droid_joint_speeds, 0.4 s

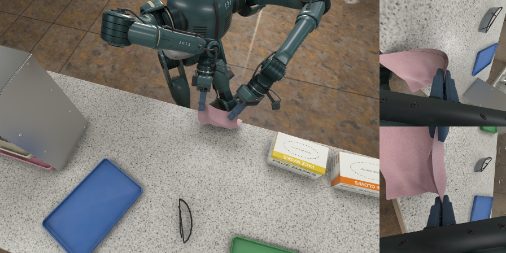R joints 140 32 -127 134 83 -83 -142, 406 -203 120, 53 -39 -75, 61 -44 66, 3. L joints 115 11 -112 83 -44 39 62, 493 -127 124, 8 -65 -75, 10 -75 66, 2. Torso joints 341. Camera 806 -447 891, -40 19 -89, 46 89 -1

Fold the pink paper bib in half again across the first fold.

[-0.16, 0.34, -0.09, -0.20, -0.31, 0.01, -0.39, 0.95, -0.23, -0.39, 0.11, -0.73, 0.07, 0.24, -0.22, 1.00, -0.001]
